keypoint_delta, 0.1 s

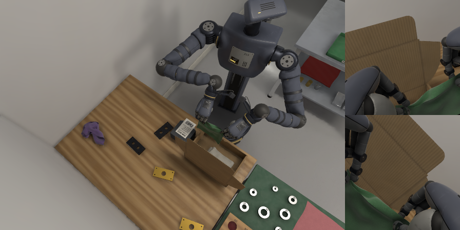R 115 1136 524, -12 98 -18, -40 -21 -89, 0, tips 16 39 123, 17 54 124, 6 46 63, -10 43 56, -22 42 51. L 212 1138 462, -46 88 14, 62 21 76, 0, tips 11 -40 124, 17 -53 126, 7 -45 63, -10 -43 56, -22 -42 51. Base. Camera 1386, -4 89 44, 100 5 0

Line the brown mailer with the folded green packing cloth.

R524502502495501509491500501t500511495i502488495m500500501r501500500l501500500 L518502501501498504500498505t505490497i501510496m500500500r500500500l500500500
